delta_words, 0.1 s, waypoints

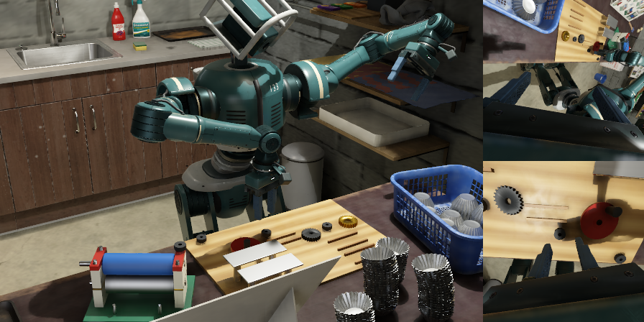R 62 760 1337, 0 100 0, -69 0 -72, 42. L 479 505 1625, -51 79 -35, -72 -61 -32, 110. Base. Camera 851, 0 42 91, 100 0 0

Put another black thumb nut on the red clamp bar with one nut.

R right 6 down 11 away 7 ccw 1 L near 1 tipaway 0 B500500500
